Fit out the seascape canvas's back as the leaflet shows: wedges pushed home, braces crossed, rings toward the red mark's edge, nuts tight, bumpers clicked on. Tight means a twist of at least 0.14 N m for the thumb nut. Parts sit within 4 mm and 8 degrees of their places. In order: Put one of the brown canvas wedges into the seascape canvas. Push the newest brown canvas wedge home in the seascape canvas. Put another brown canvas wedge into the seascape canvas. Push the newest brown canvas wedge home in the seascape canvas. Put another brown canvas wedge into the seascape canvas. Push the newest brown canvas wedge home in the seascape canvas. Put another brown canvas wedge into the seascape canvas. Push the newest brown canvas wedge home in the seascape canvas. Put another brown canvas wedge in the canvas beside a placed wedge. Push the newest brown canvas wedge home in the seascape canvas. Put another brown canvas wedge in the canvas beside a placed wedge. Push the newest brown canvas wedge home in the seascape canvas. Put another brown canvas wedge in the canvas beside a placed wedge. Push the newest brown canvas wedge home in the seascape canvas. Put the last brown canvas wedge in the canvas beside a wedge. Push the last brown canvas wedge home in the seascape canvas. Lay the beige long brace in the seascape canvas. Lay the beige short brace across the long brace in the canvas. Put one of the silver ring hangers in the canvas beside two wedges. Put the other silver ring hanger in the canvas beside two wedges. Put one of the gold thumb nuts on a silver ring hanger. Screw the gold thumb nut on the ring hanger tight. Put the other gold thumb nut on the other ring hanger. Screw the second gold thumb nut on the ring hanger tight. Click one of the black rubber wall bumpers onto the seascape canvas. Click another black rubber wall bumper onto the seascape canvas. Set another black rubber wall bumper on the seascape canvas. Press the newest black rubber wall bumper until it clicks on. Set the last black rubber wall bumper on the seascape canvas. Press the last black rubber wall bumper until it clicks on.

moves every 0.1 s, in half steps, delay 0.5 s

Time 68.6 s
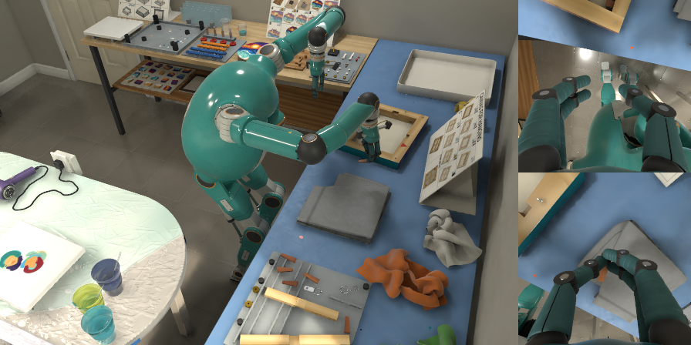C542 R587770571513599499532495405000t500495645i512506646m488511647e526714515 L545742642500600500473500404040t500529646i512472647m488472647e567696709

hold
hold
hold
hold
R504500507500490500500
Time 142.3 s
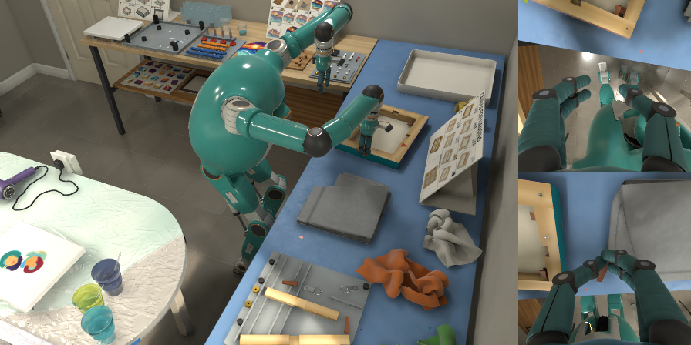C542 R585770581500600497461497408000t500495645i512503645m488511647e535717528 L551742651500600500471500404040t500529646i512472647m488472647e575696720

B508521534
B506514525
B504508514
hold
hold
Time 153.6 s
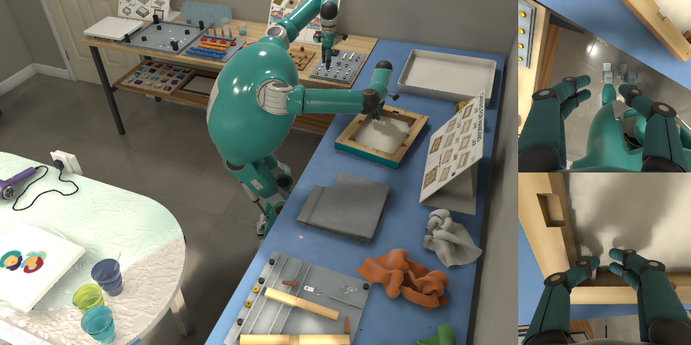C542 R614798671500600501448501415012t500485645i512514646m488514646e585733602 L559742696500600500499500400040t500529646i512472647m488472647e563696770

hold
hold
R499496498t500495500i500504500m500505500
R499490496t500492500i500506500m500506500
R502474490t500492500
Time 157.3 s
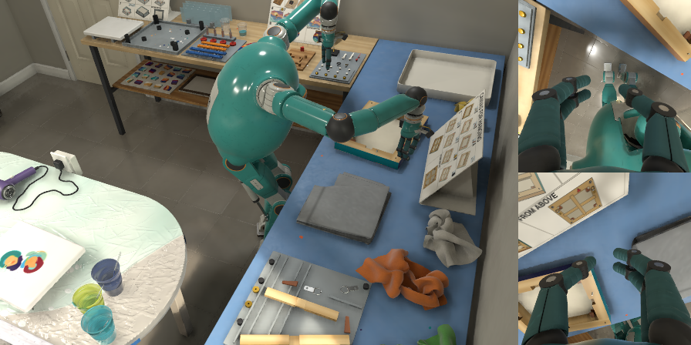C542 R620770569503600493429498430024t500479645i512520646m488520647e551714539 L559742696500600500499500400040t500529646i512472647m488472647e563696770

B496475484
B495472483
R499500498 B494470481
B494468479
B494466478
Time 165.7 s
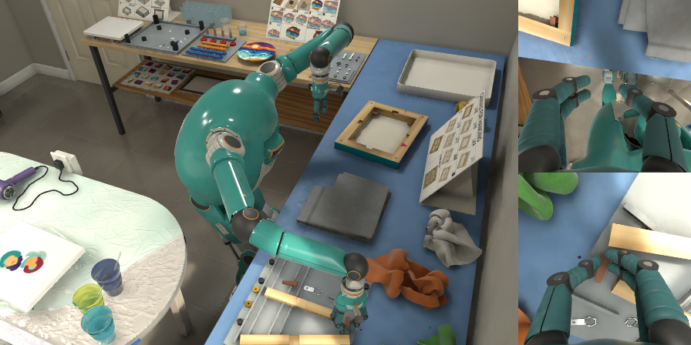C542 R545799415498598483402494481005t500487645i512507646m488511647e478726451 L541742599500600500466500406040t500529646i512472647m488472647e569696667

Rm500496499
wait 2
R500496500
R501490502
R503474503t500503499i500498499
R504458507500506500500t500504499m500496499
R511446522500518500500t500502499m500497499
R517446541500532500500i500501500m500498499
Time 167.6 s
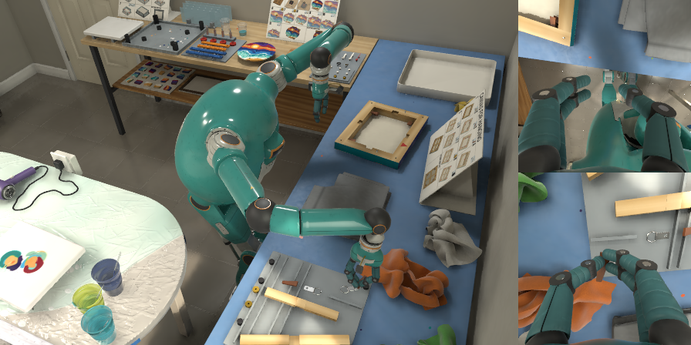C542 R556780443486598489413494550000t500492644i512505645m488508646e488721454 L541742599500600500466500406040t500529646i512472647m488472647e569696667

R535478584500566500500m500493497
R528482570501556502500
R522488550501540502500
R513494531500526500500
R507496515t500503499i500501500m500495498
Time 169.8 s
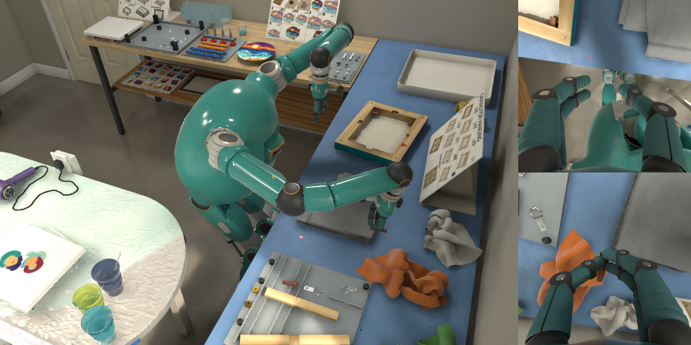C542 R573769485484598510507491599000t500492645i512505645m488508646e510720467 L541742599500600500466500406040t500529646i512472647m488472647e569696668

B508529541
B509532545
B510534547
B510535549
B510537551
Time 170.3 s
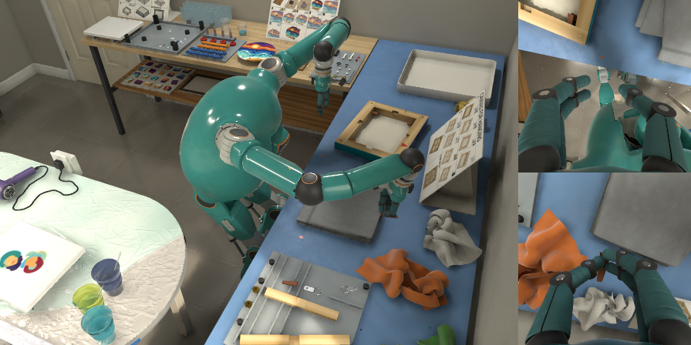C542 R587770501483598509499491600000t500492645i512505645m488508646e524720478 L545742613500600500474500403040t500529646i512472647m488472647e567696683

B510537552
B510537551
B509536551
B509535549
B509532545
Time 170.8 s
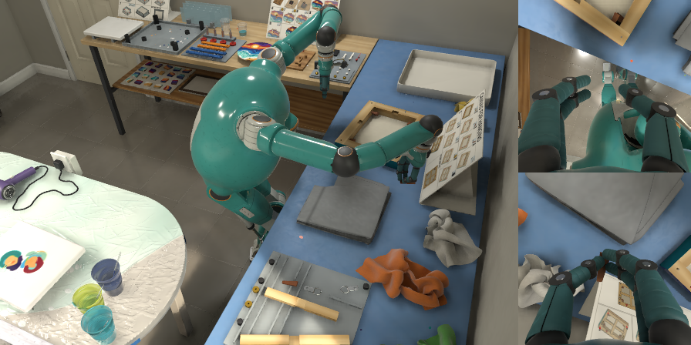C542 R610770540482598506482491598000t500492645i512505645m488508646e553720507 L551742643500600500491500400040t500529646i512472647m488472647e560696716

B509530542
B508527538
B507523532
B505519527
B504515521
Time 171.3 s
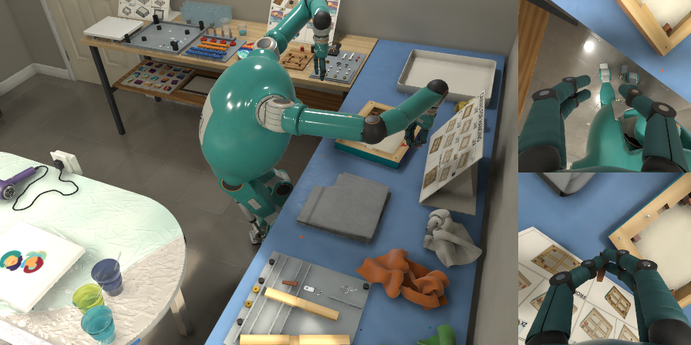C542 R628770589481598502463491592000t500492645i512505645m488508646e579720545 L550742678500600500511500401040t500529646i512472647m488472647e544696751

B503511515
B502506509
hold
hold
R500502506500508500500
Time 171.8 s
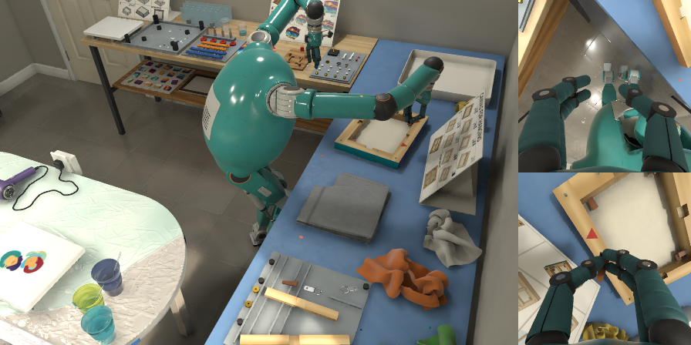C542 R635769624481598499451491586000t500492645i512505645m488508646e592720574 L545742702500600500525500403040t500529646i512472647m488472647e529696773

R500504518500520500500
R500508534501536502500
R499512545501550502500
R499520551503556500500
R500526558503556500500
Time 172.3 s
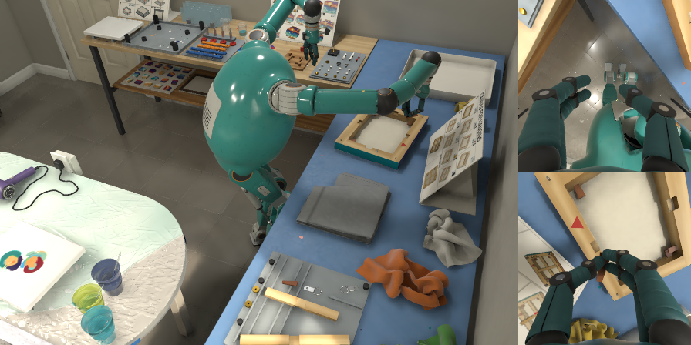C542 R636770632481598498448491585000t500492645i512505645m488508646e595720580 L543742706500600500528500404040t500529646i512472647m488472647e526696778

R500536558503544500500
R499544554503528500500
R499546545500514500500
R499542535
R500532524
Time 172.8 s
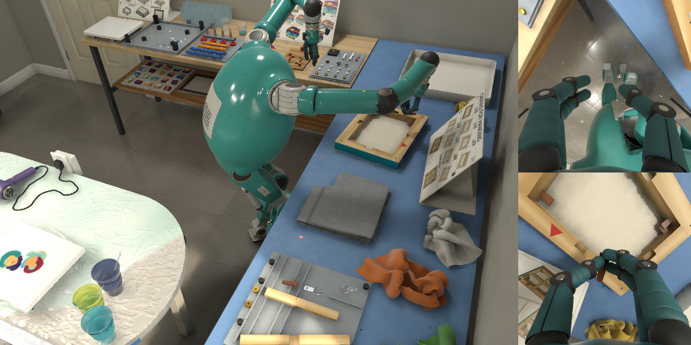C542 R636772642481598507482490598000t500492645i512505645m488508646e596722584 L543742706500600500528500404040t500529646i512472647m488472647e526696778

R500520516
R501508507
hold
hold
hold
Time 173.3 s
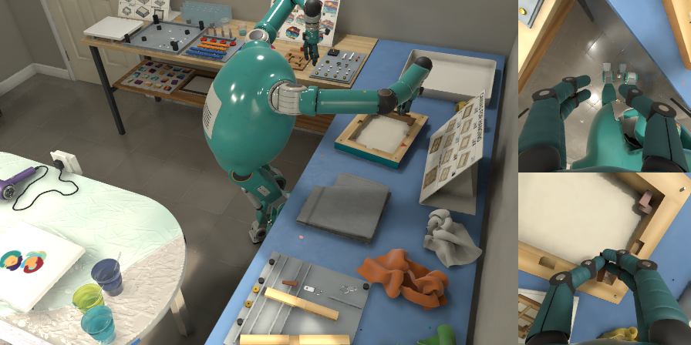C542 R635784656482598512506489599000t500492645i512505645m488508646e597728592 L543742706500600500528500404040t500529646i512472647m488472647e526696778

hold
hold
R500500503
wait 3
R503506497499498496500
R505516493499494490500
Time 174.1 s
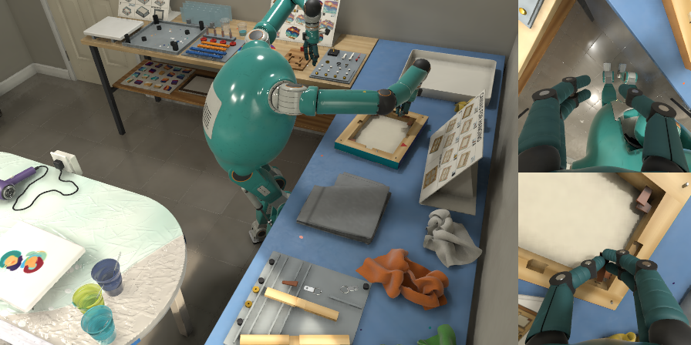C542 R635786658483598512506489599000t500492645i512505645m488508646e597729594 L543742706500600500528500404040t500529646i512472647m488472647e526696778

R508526491498490486500
R509532489498490486500
R509526489498494488500
R508518494499496493500
R506510500
R504506502
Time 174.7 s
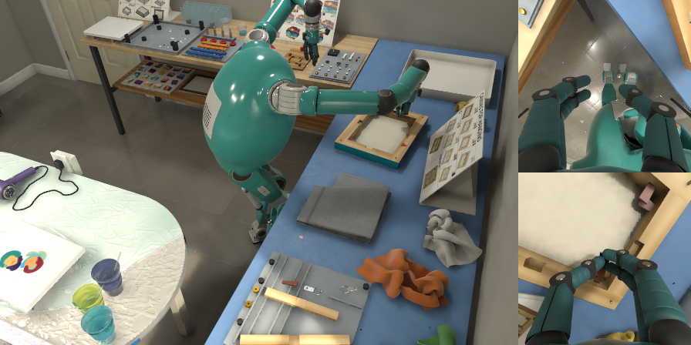C542 R636788658486598511504489599000t500492645i512505645m488508646e597729593 L543742706500600500528500404040t500529646i512472647m488472647e526696778

hold
hold
R502502499499502498500
R502504499497502497500
R503504500497502497500
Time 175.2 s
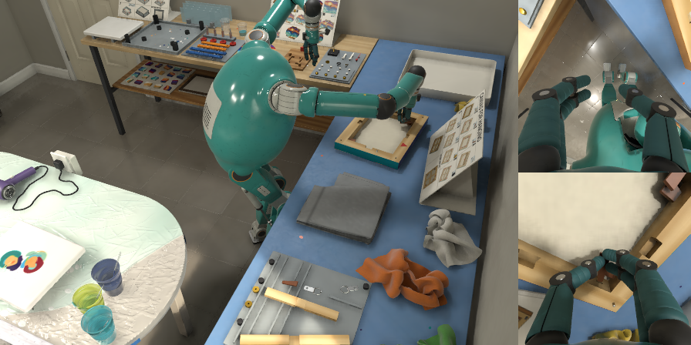C542 R638794656494599510497490599000t500492645i512505645m488508646e597731591 L543742706500600500528500404040t500529646i512472647m488472647e526696778

R504506499497502497500
R504506499
R504506499
R504506499
hold
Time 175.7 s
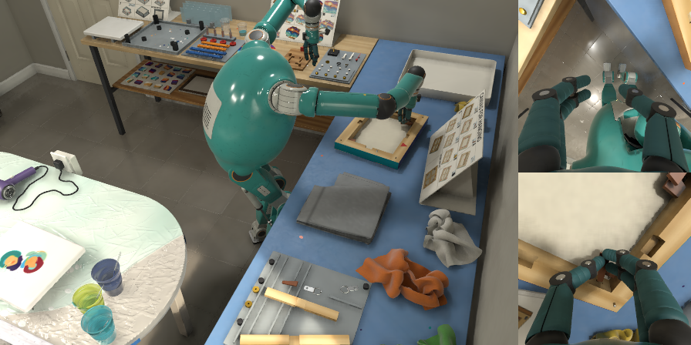C542 R639795656495600509498491600000t500492645i512505645m488508646e597732591 L543742706500600500528500404040t500529646i512472647m488472647e526696778

R504504499
R504506499
R504506499
hold
R503500500501500504500
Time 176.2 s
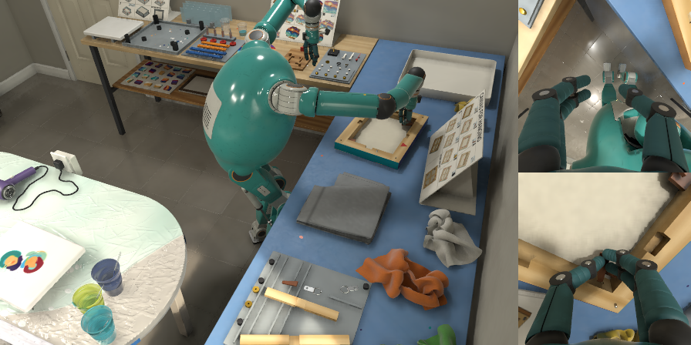C542 R640796656496600508498492600000t500492645i512505645m488508646e597732592 L543742706500600500528500404040t500529646i512472647m488472647e526696778

R504498499501500507500
R504496499501500504500
R504498499500500503500
R502498499501500502500
hold
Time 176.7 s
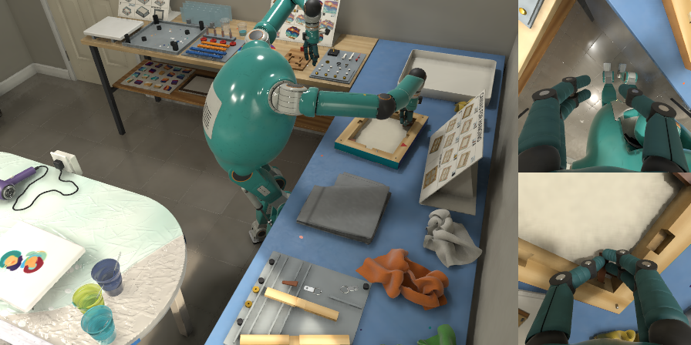C542 R641797655496600508498492600000t500492645i512505645m488508646e597733592 L543742706500600500528500404040t500529646i512472647m488472647e526696778

R500500500500500500500
hold
hold
R502500499
R503498500500500503500
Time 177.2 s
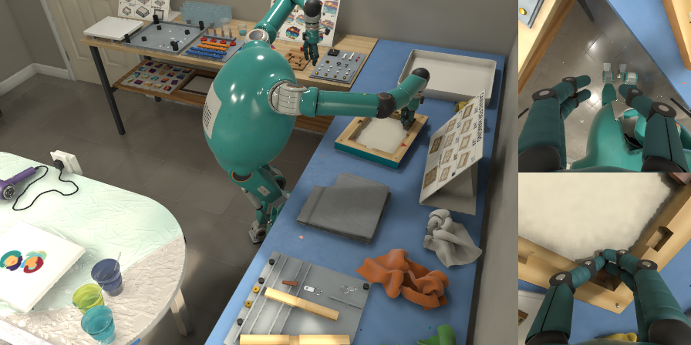C542 R642797655492599509499491600000t500492645i512505645m488508646e597733594 L543742706500600500528500404040t500529646i512472647m488472647e526696778

R506496500502500506500
R506494500502500506500
R504496499501500504500
R504498499501500504500
hold
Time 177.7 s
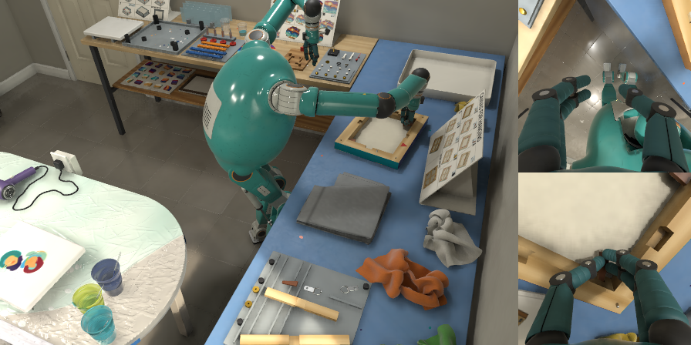C542 R642797655492599509499491600000t500492645i512505645m488508646e597733594 L543742706500600500528500404040t500529646i512472647m488472647e526696778

hold
hold
Rt500500499i500501500m500499499
R502498499t500497500i500504501m500502500
Rt500494501i500508501m500505500
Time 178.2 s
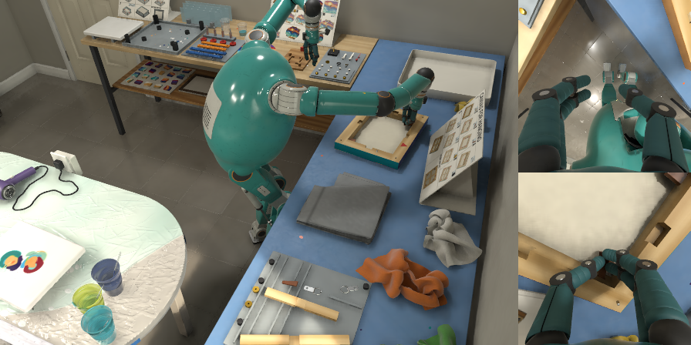C542 R643796655487599510499490599000t500492645i512505645m488508646e597733597 L543742706500600500528500404040t500529646i512472647m488472647e526696778

Rt500494501i500508501m500506500
Rm500505501
hold
R496502498499500498500
R493502498497500497500
R486500499495500494500
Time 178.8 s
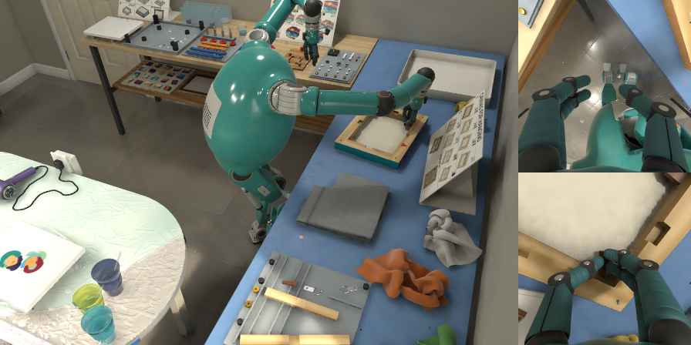C542 R643796655487599510499490599003t500489645i512508646m488509646e597733597 L543742706500600500528500404040t500529646i512472647m488472647e526696778

R479500503491500489500
R474502504490498488500
R473504502491500487500
R476506497494500490500
R484510490496500495500
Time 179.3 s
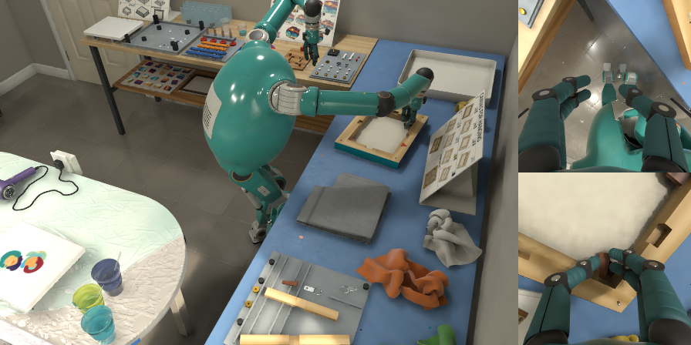C542 R643796654488599509499491600012t500485645i512514646m488514647e597733596 L543742706500600500528500404040t500529646i512472647m488472647e526696778

R492510488
R499508490
R506504492
R509500498
R510496502
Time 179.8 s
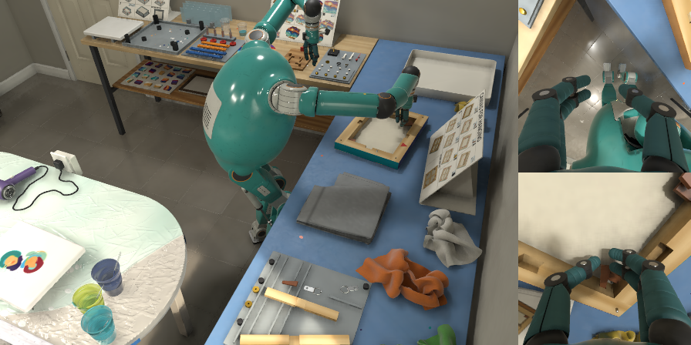C542 R636796654499600501498499600012t500485645i512514646m488514647e597731591 L543742706500600500528500404040t500529646i512472647m488472647e526696778

R511494504m500499499
R508496506
R506498508
R502500506
R497502505
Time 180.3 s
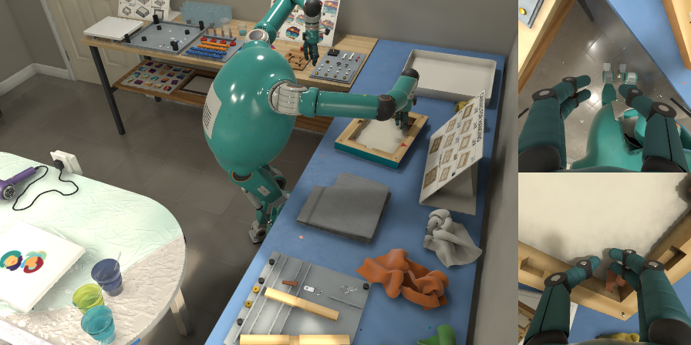C542 R636798652499600501498499600012t500485645i512514646m488515647e596732589 L543742706500600500528500404040t500529646i512472647m488472647e526696778

R495502504
R497500503
hold
hold
hold
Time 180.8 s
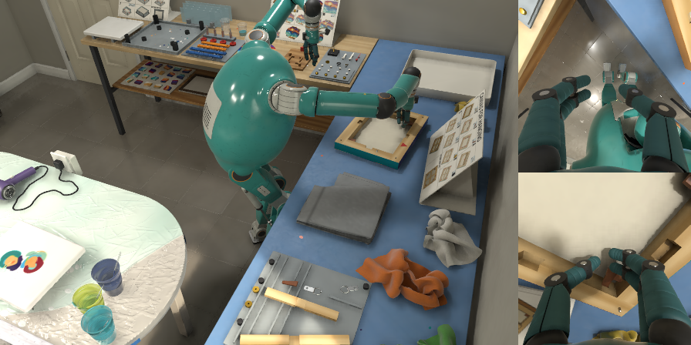C542 R638797654499600501498499600012t500485645i512514646m488514646e597731592 L543742706500600500528500404040t500529646i512472647m488472647e526696778

R496500501
R491500502
R491504502
R494506500499500498500
R500504497
R506500495
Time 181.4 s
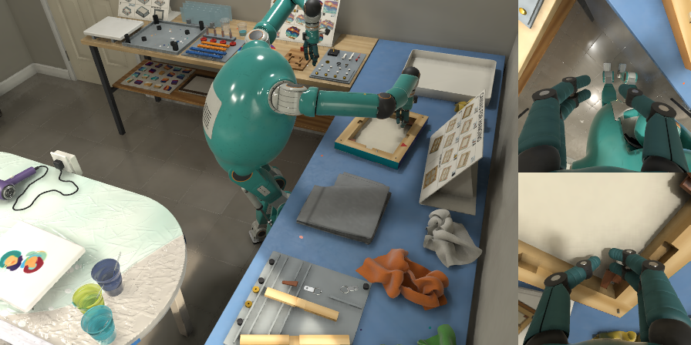C542 R637797654500600501498499600012t500485645i512514646m488514646e597732592 L543742706500600500528500404040t500529646i512472647m488472647e526696778

R509496495
R507494496
R506494498
R503498500
R501502504
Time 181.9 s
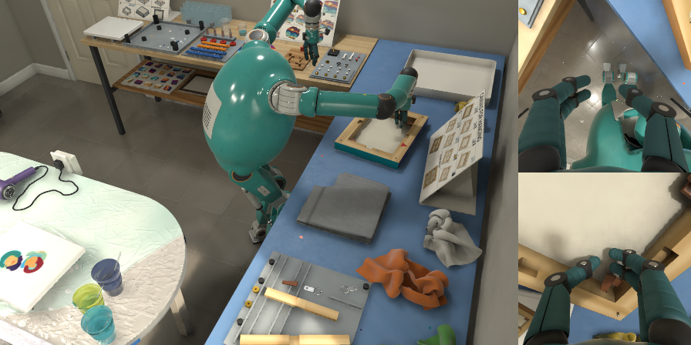C542 R636798654500600500498500600012t500485645i512514646m488514646e597732591 L543742706500600500528500404040t500529646i512472647m488472647e526696778

R497506505
R501504502
R507502496
R510500494
R510498494
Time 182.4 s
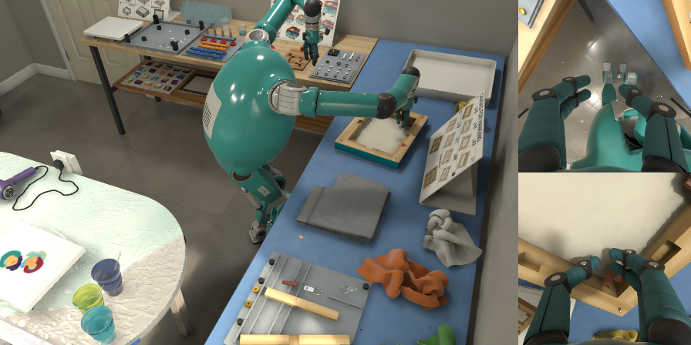C542 R638797654500600500498500600012t500485645i512514646m488514646e597731591 L543742706500600500528500404040t500529646i512472647m488472647e526696778

R510498494
R509498495
R507498496
R507498496
hold
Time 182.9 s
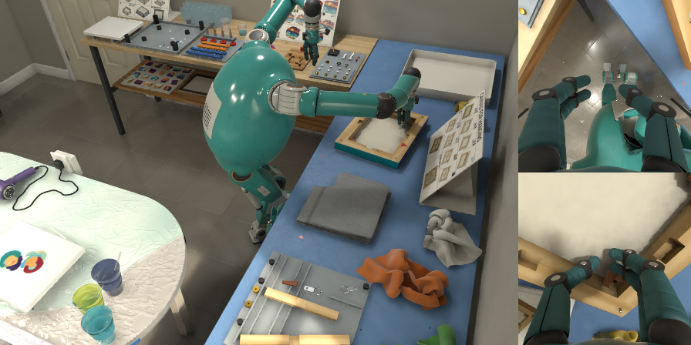C542 R639798653500600500498500600012t500485645i512514646m488514646e597732592 L543742706500600500528500404040t500529646i512472647m488472647e526696778

Rm500498500
hold
hold
R499498498t500494500i500506500m500504499
R495492497m500505499
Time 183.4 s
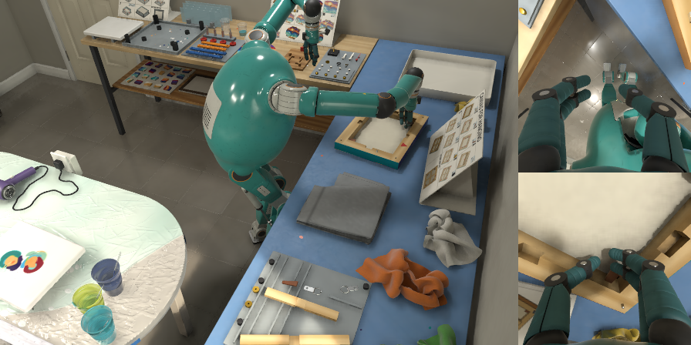C542 R641797652500600500498500600012t500485645i512514646m488515647e597732592 L543742706500600500528500404040t500529646i512472647m488472647e526696778

R492474497500498500500m500506499
R490458495501494502500m500503500
R490448485501482502500m500501500
R492446472500468500500
R499454459500450500500
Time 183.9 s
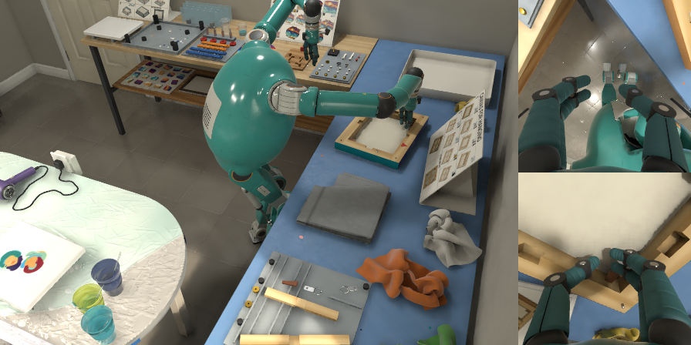C542 R641797652500600500498500600017t500482645i512516646m488517647e597731592 L543742706500600500528500404040t500529646i512472647m488472647e526696778

R504466444500434503500
R507474434498424501500
R508478433500420500500
R508480433500418503500
R508480430500416503500
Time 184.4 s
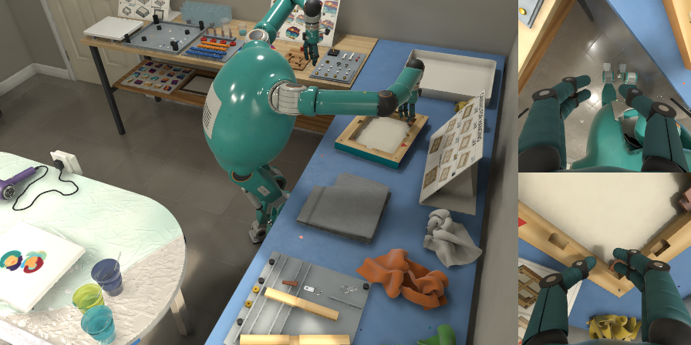C542 R639784647501600501479499598024t500479645i512520646m488521646e596726586 L543742706500600500528500404040t500529646i512472647m488472647e526696778

R508478430500416500500
R510478431500416500500
R510480431500416500500
R508480433500418500500
R506482439500426500500e482484470
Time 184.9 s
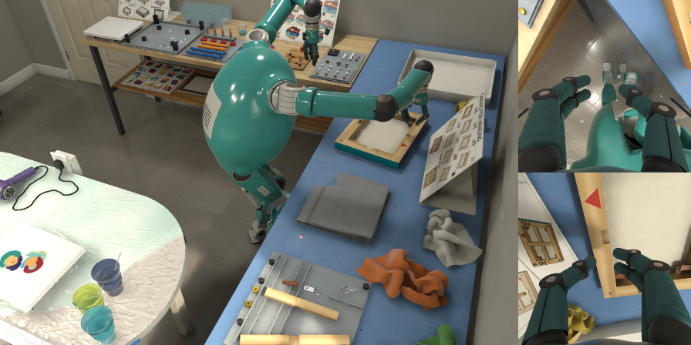C542 R641778629499600500419499558024t500479645i512520646m488521646e593722574 L543742706500600500528500404040t500529646i512472647m488472647e526696778

R507484447500438500500
R506488464500454500500
R502494477500472500500
R501498489500486500500
hold
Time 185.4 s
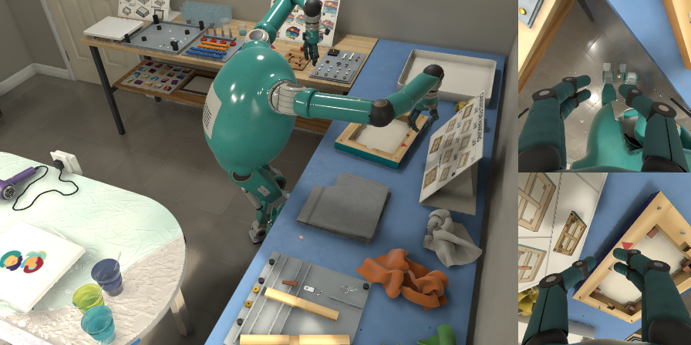C542 R644772610500600500401500483024t500479645i512520646m488521646e587719563 L543742706500600500528500404040t500529646i512472647m488472647e526696778

hold
hold
B499499495
B496498484
B493496471
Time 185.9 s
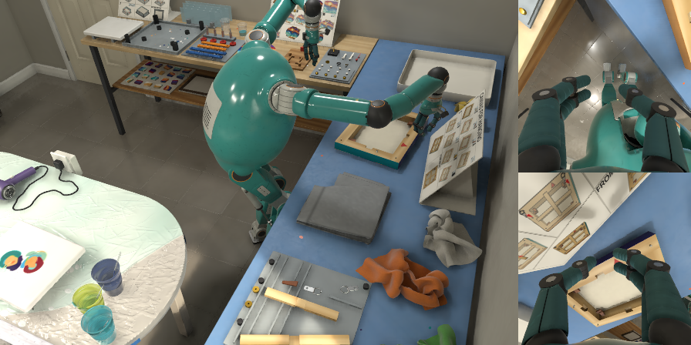C542 R645770603500600500411500454024t500479645i512520646m488521646e585717558 L543742706500600500528500404040t500529646i512472647m488472647e526696778

B490493460
B487491451
B484490442
B483490435
B482489430
B481488426
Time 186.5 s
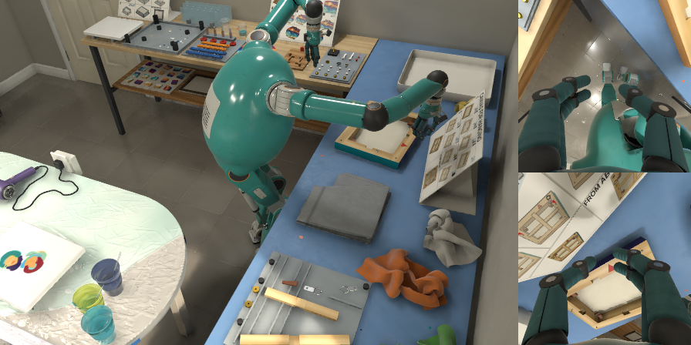C542 R641770594500600500409500458024t500479645i512520646m488521646e579717552 L545742702500600500523500403040t500529646i512472647m488472647e530696774

B480488424
B480488424
B481489426
B482489430
B483490435
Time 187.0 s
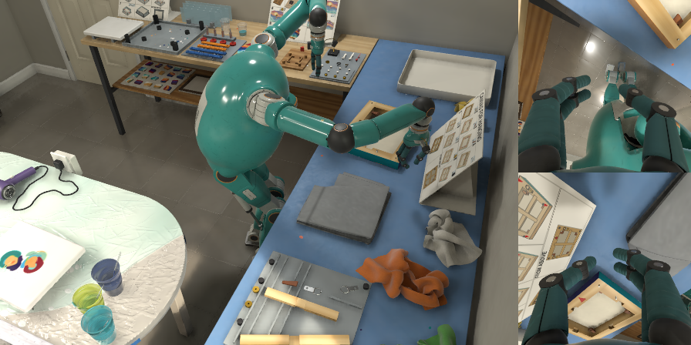C542 R616770552500600500402500480024t500479645i512520646m488521646e546717526 L547742679500600500500500400040t500529646i512472647m488472647e550696753

B485491441
B487492451
B490493461
B493495471
R503500500 B496497482
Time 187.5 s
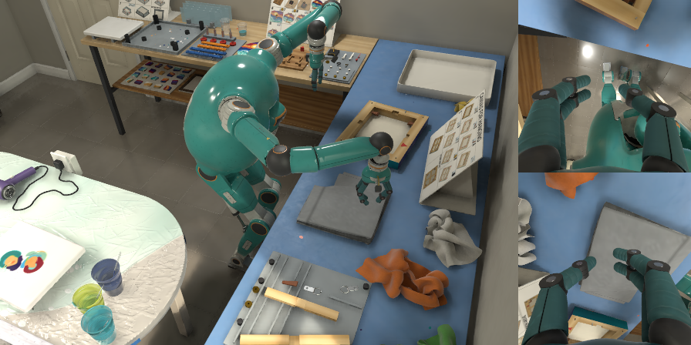C542 R573770510500600500400500509024t500479645i512520646m488521646e498717504 L543742651500600500472500404040t500529646i512472647m488472647e566696721

hold
hold
hold
hold
hold
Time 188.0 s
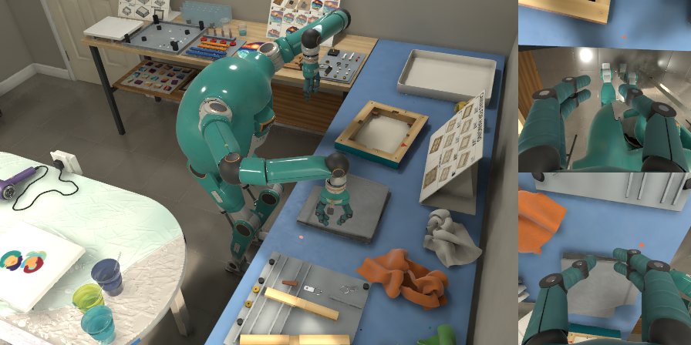C542 R540770490500600500403500526024t500479645i512520646m488521646e466717498 L536742635500600500455500411040t500529646i512472647m488472647e571696699

R497500497500492500500t500499500i500501500
R494502492500480500500
R489502483500464500500
R485504479500448500500
R481504474500434500500
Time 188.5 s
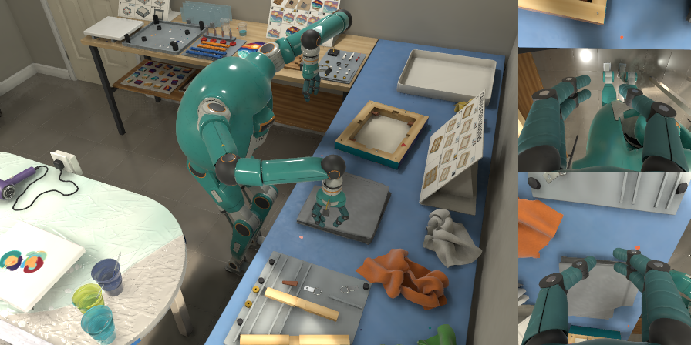C542 R539770489500600500404500527024t500479645i512520646m488521646e465717498 L536742634500600500454500411040t500529646i512472647m488472647e572696698

R477506470500426500500
R477504467500424500500
R478504469500422500500
R476506468500422500500
R476506468500422500500
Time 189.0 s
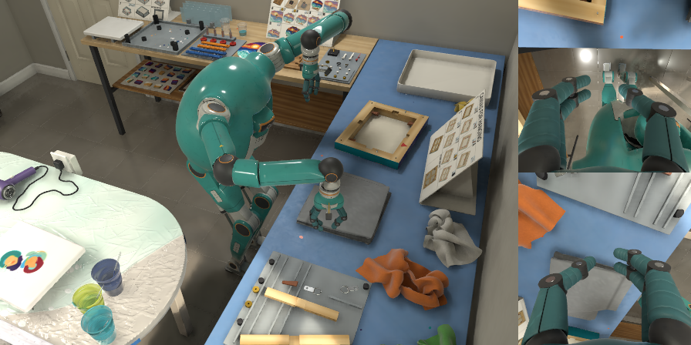C542 R536770486500600500400500501025t500478645i512521646m488521646e463717498 L535742634500600500454500411040t500529646i512472647m488472647e572696698

R478504469500422500500
R478504469500422500500
R477504470500422500500
R476506468500424500500
R476512465500432500500
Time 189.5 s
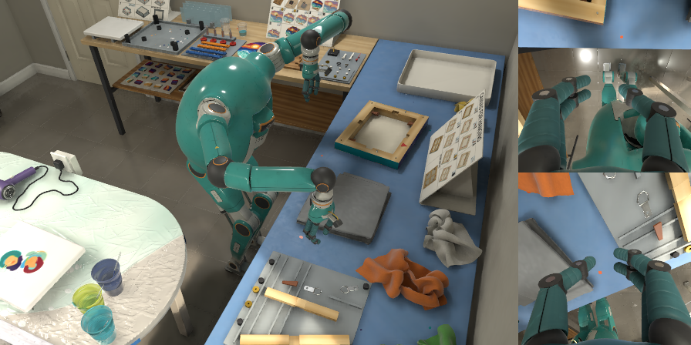C542 R530771477500600500425500434025t500478645i512521646m488521646e458718496 L536742634500600500454500411040t500529646i512472647m488472647e572696698

R474520464500444500500
R473530462500462500500
R472538461500476500500
R472542464500488500500
R476538468
